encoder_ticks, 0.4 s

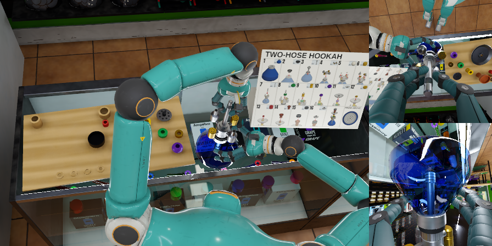R joints 62 56 -52 117 102 -36 -118, 408 32 87, 8 91 -42, -100 8 -2, 90, tips 0 -52 147, 12 62 148, -12 48 147. L joints 155 41 -124 85 -28 81 151, 407 48 273, 1 0 -100, -24 97 0, 6, tips 0 12 146, 12 -12 147, -12 -12 147. Torso joints 486. Base. Camera -257 95 1190, 54 6 -84, 22 -97 7
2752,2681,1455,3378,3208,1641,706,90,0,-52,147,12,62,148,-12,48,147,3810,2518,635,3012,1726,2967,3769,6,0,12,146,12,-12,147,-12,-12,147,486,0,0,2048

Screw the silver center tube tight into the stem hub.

2751,2676,1448,3374,3203,1638,704,75,0,-35,146,12,47,150,-12,35,147,3771,2541,703,3008,1673,2991,3554,0,0,5,143,12,-8,144,-12,-7,145,486,0,0,2048
